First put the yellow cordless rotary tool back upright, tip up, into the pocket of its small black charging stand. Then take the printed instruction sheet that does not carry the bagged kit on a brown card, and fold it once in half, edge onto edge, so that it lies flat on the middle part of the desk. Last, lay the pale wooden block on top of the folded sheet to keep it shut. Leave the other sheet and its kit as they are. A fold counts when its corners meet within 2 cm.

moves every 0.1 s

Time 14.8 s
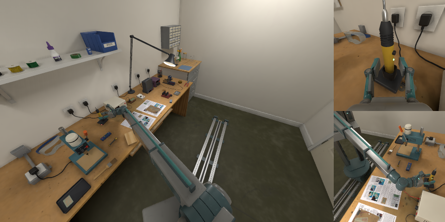C541 R341683447403520484484500599048e411667436

R524494504
R533492505
R534492505
R524494504
hold
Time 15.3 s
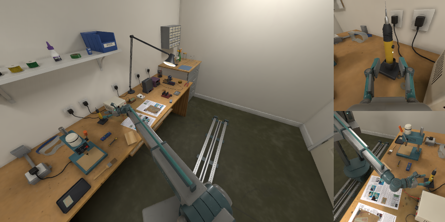C541 R352680449403520485484500599048e421664437

R504499501
hold
hold
R506499500502499498497
R514496500505498496493
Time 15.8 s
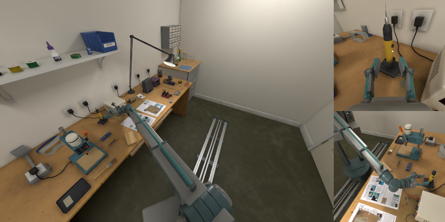C541 R354680449403521484484500599048e422664438

R527491500509496494500
R537487500513495491492
R546485501516494489500
R550484502518493488493
R551486501518492488500
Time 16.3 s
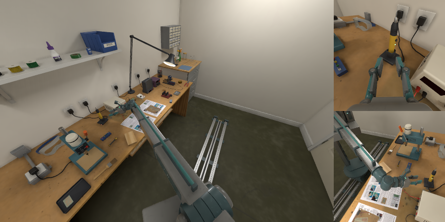C541 R369675449408536483476484596030e434652438

R549488501518492487495
R544495501518492487500
R539501501519492487496
R535508502519492487500
R532511501519492487496
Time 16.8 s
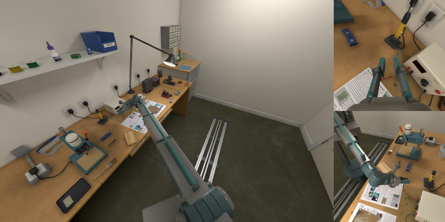C541 R386673450417554485462467586021e445640436

R531512501518492487500
R530513501518493487496
R531514502518493488500
R531514501519493488496
R531514501519492487500
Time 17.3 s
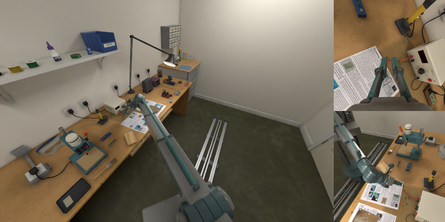C541 R399678450430571494446454571012e451636431

R530513501519492487500
R530513502518492487500
R531513502518493487496
R531513502518493487500
R529514501518493488495
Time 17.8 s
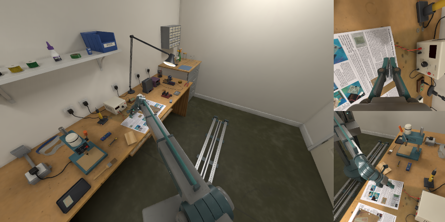C541 R413685451446583509429449548001e455636424

R524515501516494490500
R519516501512495492500
R512514501507497495500
R506511501504499497500
R502507501
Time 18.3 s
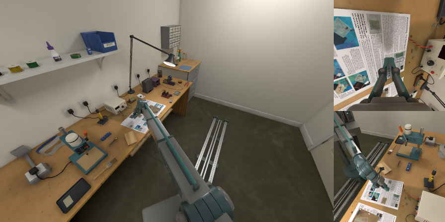C541 R421691452454586519421450535000e458639418

R500504500
hold
hold
hold
R500504499
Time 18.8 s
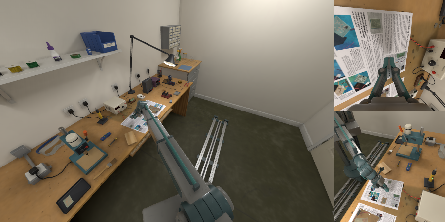C541 R421692452454586520421450535000e458640418

R500509499
R500515499
R500518499
R499516500
R500511500
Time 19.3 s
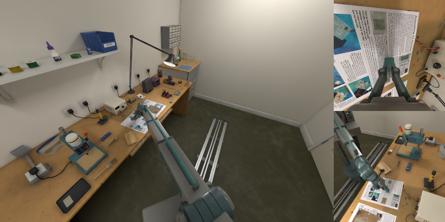C541 R421697451454587520421450535000e458645417

R504506498
R510504496500501500500
R519504492499503500500
R528504489499505499500
R534504486499506499500
